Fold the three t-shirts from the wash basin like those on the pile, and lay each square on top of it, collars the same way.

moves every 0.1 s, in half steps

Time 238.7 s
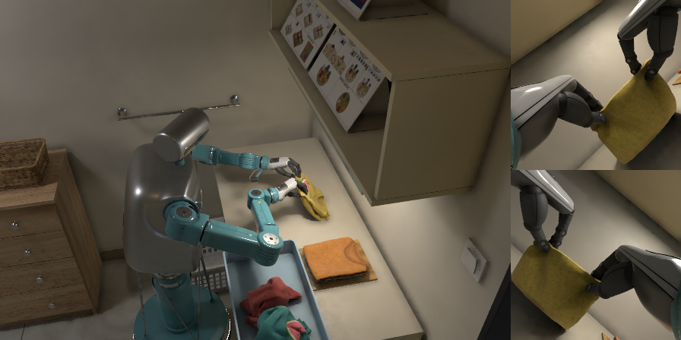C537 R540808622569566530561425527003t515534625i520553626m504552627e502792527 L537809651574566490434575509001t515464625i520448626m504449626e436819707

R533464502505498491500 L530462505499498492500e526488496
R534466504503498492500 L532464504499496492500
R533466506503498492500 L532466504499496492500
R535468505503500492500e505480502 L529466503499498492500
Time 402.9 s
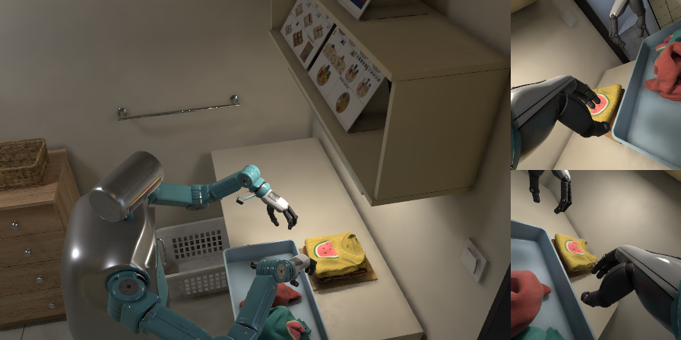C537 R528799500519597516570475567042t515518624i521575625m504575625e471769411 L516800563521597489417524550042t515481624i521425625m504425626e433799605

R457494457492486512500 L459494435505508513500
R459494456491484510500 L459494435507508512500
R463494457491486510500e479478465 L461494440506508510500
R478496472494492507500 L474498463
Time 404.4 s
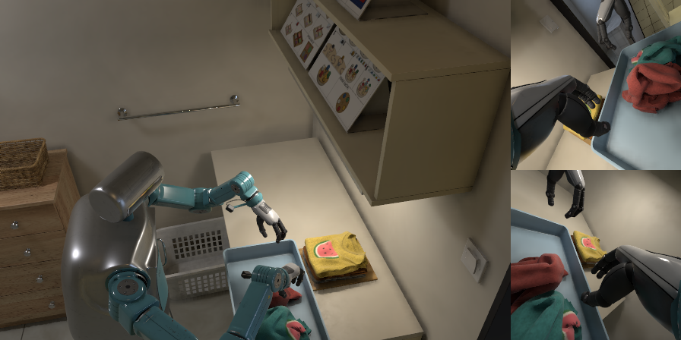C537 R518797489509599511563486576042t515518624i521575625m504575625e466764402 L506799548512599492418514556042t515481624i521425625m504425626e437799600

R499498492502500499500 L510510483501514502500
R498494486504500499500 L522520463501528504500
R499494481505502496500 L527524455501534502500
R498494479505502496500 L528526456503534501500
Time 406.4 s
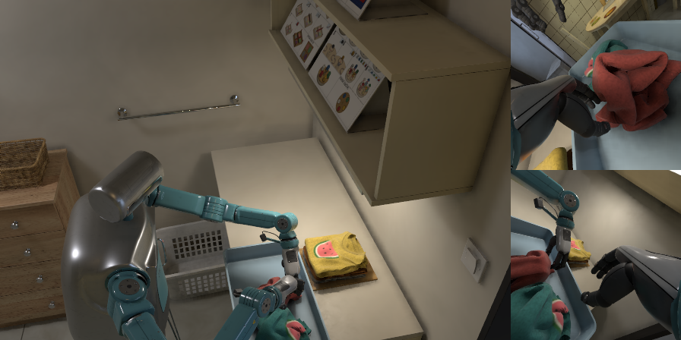C537 R517791474522595523566468568042t515518624i521575625m504575625e450762387 L521830519500600496479504598042t515481624i521425625m504425626e453786572

R497498493 L502528499
R497496493501500497500 L499528498e499502498
R498496494503500497500 L497530499
R498498494 L500526500502500499500
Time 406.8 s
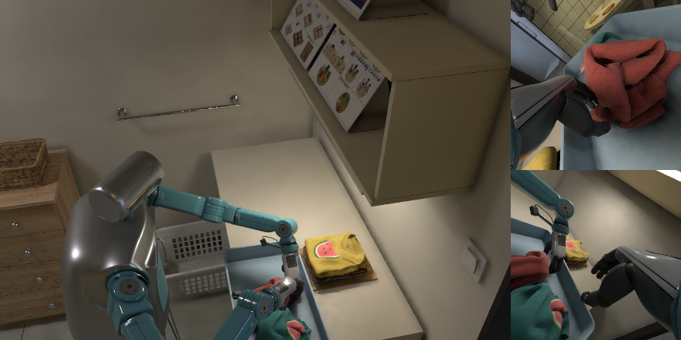C537 R517790472523594524565466568042t515518624i521575625m504575625e448762386 L521835519501600496479504598042t515481624i521425625m504425626e453787572

L499518498
hold
hold
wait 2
L500502500
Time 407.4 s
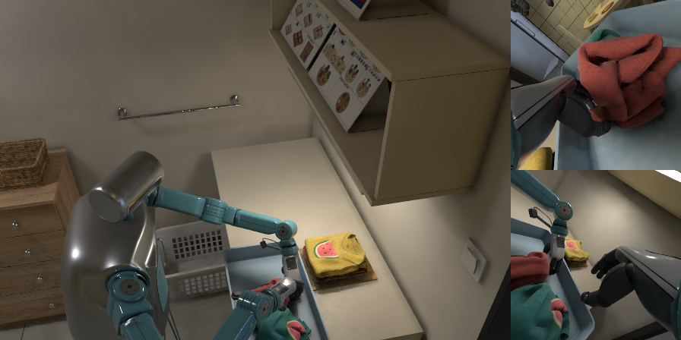C537 R517790472523594525565466568042t515518624i521575625m504575625e448762386 L521837519501600497479504598042t515481624i521425625m504425626e453787571

L502506499e503492503
L502510499
L503510503
L503510501
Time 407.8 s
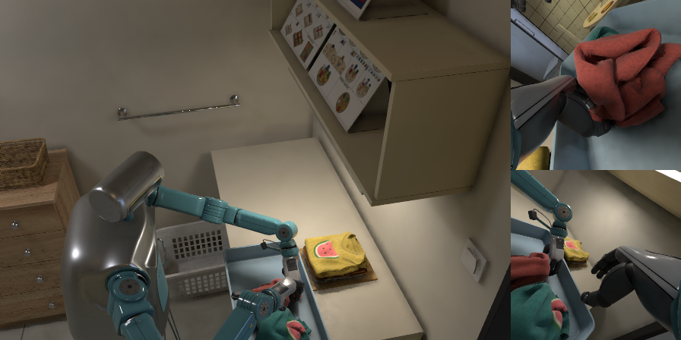C537 R517790472523594525565466568042t515518624i521575625m504575625e448762386 L521839519501600497479503598042t515481624i521425625m504425626e454786571

L502508499
hold
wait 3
L500502500
L500504500t500497500i500502500m500501500
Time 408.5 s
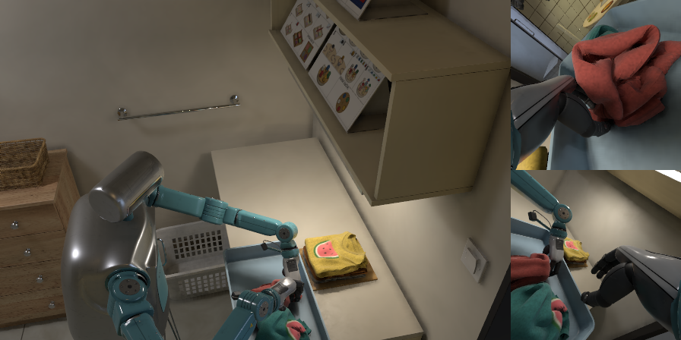C537 R517790472523594525565466568042t515518624i521575625m504575625e448762386 L521840519501600496479504598042t515481624i521425625m504425626e454786570

L500504500t501490499i500507499m500504499
L500504500t501483497i500511498m500506498
Lt501482496i500511497m500507498
Lt501490498i500507499
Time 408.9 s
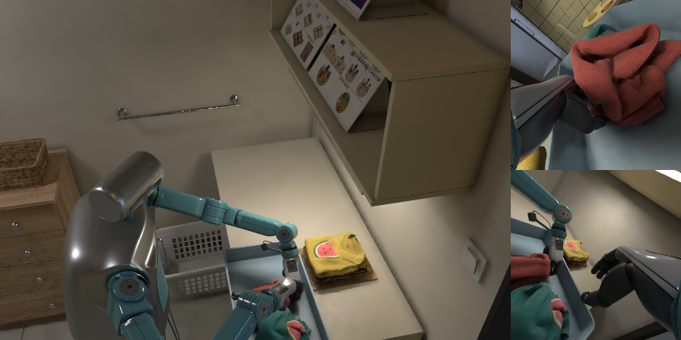C537 R517790472523594525565466568042t515518624i521575625m504575625e448762386 L521841519501600496479504598016t516465621i521435623m504431623e454786570

L500502500t500499500i500502500m500502500
Lt500504502i500499501m500501501
L500504500t499505502i500498501
Lt500505501
Lt500503501
Lt500503501
hold
Li500499501m500500502
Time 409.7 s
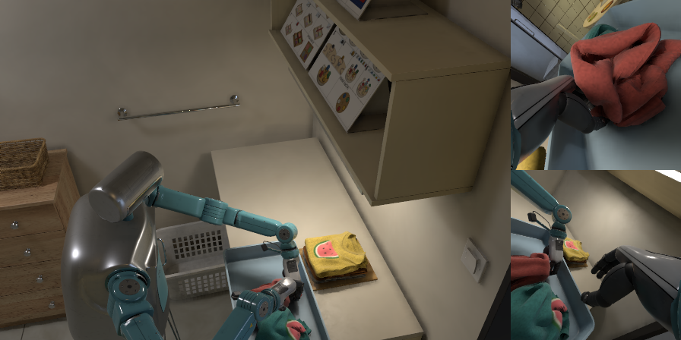C537 R517790472523594525565466568042t515518624i521575625m504575625e448762386 L522841519501600496479504598021t515470624i521434625m504434624e454786569

Lt500503501i500498501m500499502
Lt500501500m500498501
Lt500495499i500503499m500499500
Lt501490498i500506499m500502500
Lt501484496i500510497m500504499
Lt501485495i500509497m500504499
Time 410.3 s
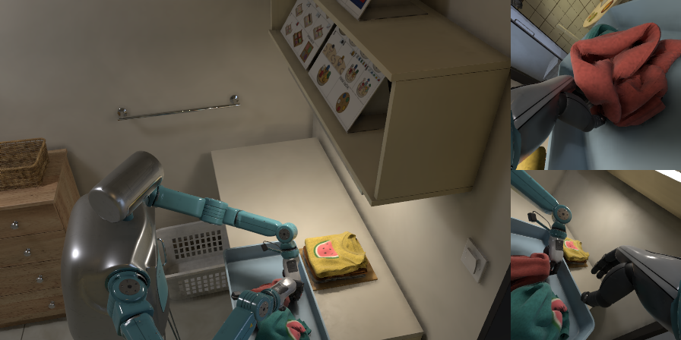C537 R517790472523594525565466568042t515518624i521575625m504575625e448762386 L522841519501600496479504598015t516465623i521437625m504435624e454786569

Lt501489496i500508497m500504499
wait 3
L500504500t501492497m500502500
Li499507498
hold
hold
Lm500502500
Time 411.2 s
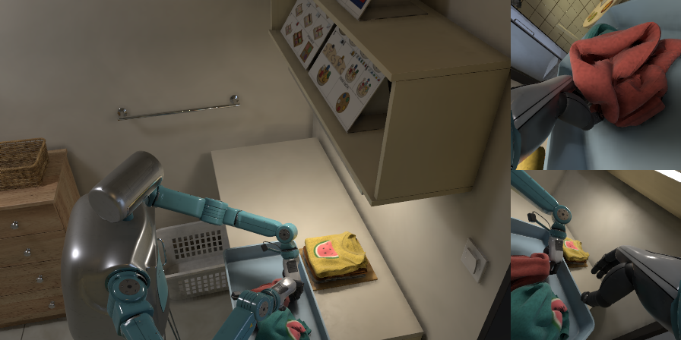C537 R517790472523594525565466568042t515518624i521575625m504575625e448762386 L521841519501600496479504598004t516459621i521440624m504439623e454786569

hold
Lt501491497
Li500507498
Lm500502500
Li500508498
hold
Lm500503500
L499502503t501490497
hold
Li499508497
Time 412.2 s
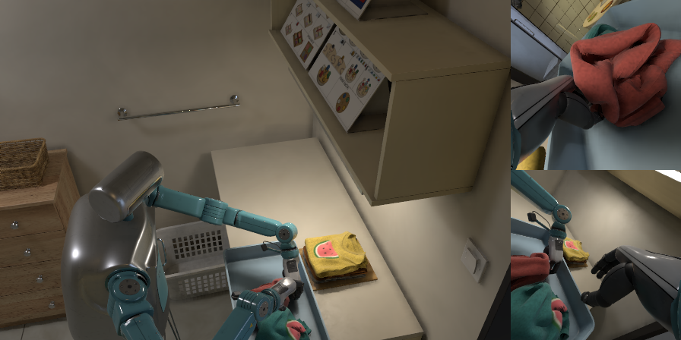C537 R517790472523594525565466568042t515518624i521575625m504575625e448762386 L521841519501600496479504598003t516459622i521441624m504440624e453786570

Lt501489496i499509497m500503499
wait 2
R499498498502498499500 L500486504500498500500
R497494499503496497500 L500468504e503488525
R497492499505496496500 L500456504498496501500
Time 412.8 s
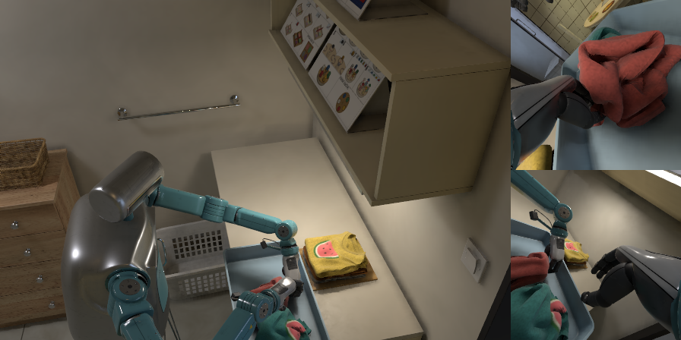C537 R517789472524594526564465568042t515518624i521575625m504575625e447762385 L521838519501600496478504597003t516459622i521441624m504440624e454786572

R497492499503496497500 L500452504m500504499
R500492500503494497500 L498454505
R500492500503494497500 L498454505500498500500
R498492501505496496500 L497456508500496500500t501488496i499510497
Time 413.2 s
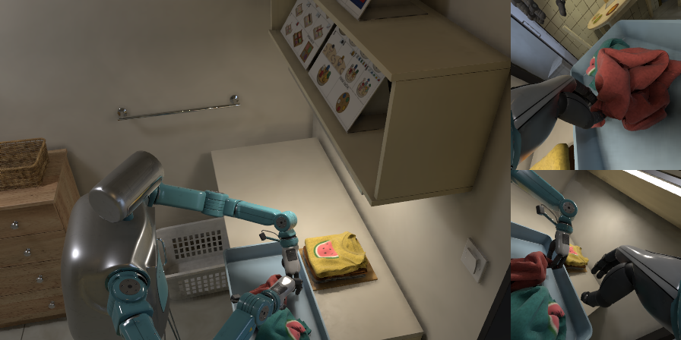C537 R516787472526592529560461570042t515518624i521575625m504575625e446761384 L521827520501600496476504597003t516459622i521441624m504441624e454783577

R496490501505496496500 L495450509498496501500
R493488503505494496500 L492442512492492497500
R491484506505492496500 L488432513485488495500m501504499
R491482506505492496500 L484430519483486494500t501487495i500511496
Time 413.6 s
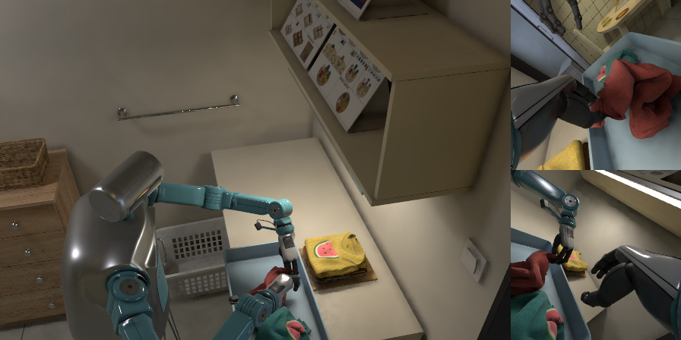C537 R515784473527590534556457571042t515518624i521575625m504575625e445761384 L519814523504599489469511594003t516459623i520441625m504441624e453783585

R491482506507492495500 L485428521483486494500
R491482506507492495500 L485428521483484494500
R490484508507492497500 L487426520483484494500m500505498
R490482508507492497500 L485426521483484494500
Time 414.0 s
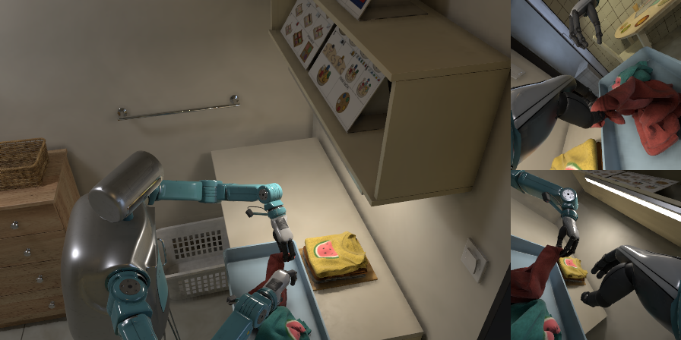C537 R513781475527587540550452572042t515518624i521575625m504575625e443760383 L516799527511597478460524588003t516459623i521441625m504440625e449783595

R491482506507492495500 L485426521484486492500
R491482506505492496500 L485424521484486492500
R490482508505492496500 L485422521483486494500
R491480510507492495500 L483420522482486492500
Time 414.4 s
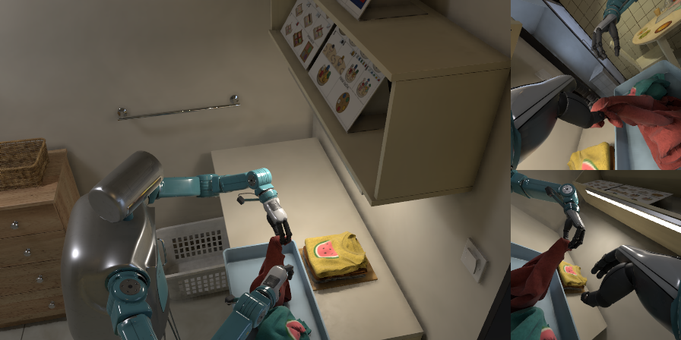C537 R511777476528585544545448572042t515518624i521575625m504575625e443760383 L514785530518594469453535581003t515459623i521441625m504440625e445783603

R489478511507494497500 L482416520482486488500
R489478511507494497500 L483412522481486486500
R490480513507494497500 L482410525481486486500
R490480513507492497500 L484412524481486486500
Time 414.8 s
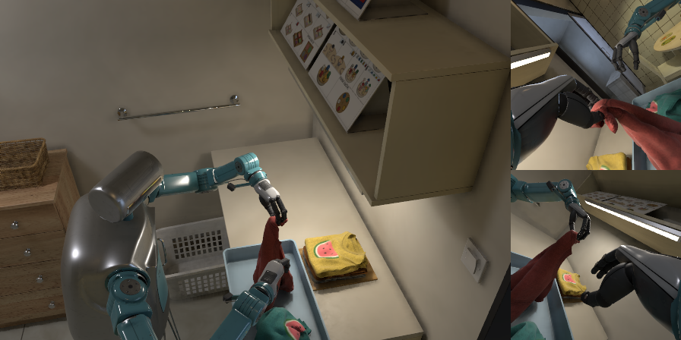C537 R509772479528582551540442571042t515518624i521575625m504575625e443760382 L510764535532585459449552569003t515459623i521441625m504440625e442781608

R491480515507492497500 L483414522481486486500
R491480515507494495500 L482414520481486486500
R491480515507494495500 L480412521481486486500
R492480516507494497500 L480412519481486486500
